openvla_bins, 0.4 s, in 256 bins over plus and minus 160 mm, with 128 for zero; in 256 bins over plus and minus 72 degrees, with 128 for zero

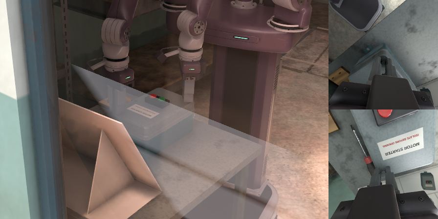R -132 -6 1536, -2 89 46, 69 35 -63, 15. L 69 -39 1609, -3 88 47, 8 47 -88, 15. Base. Camera 827, 2 -89 -46

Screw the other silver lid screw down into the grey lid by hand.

128 128 128 128 128 128 0 128 128 128 128 128 128 0 128 128 128
